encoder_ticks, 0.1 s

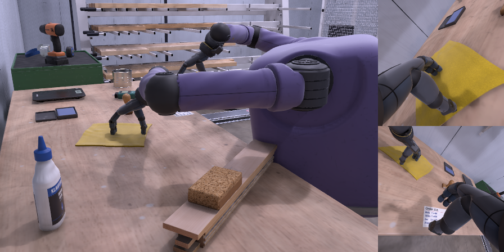R joints 111 39 -86 121 -111 78 -115, 500 -98 126, 0 0 -100, 94 34 0, 49, tips 17 7 105, 26 72 106, 7 72 106. L joints 99 34 -93 100 49 -85 89, 610 172 16, 2 1 -100, -94 -33 -3, 80, tips 18 4 105, 26 -91 107, 7 -91 107. Torso joints 251. Camera 45 1075 389, 35 -88 -32, -93 -37 0
3308,2488,1073,3419,790,2940,736,49,17,7,105,26,72,106,7,72,106,3170,2434,987,3190,2607,1086,3059,80,18,4,105,26,-91,107,7,-91,107,251

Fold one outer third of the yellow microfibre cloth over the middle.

3308,2488,1073,3419,790,2940,736,50,17,8,105,26,73,106,7,73,106,3165,2432,987,3225,2601,1074,3075,80,18,5,105,26,-90,107,7,-90,107,251
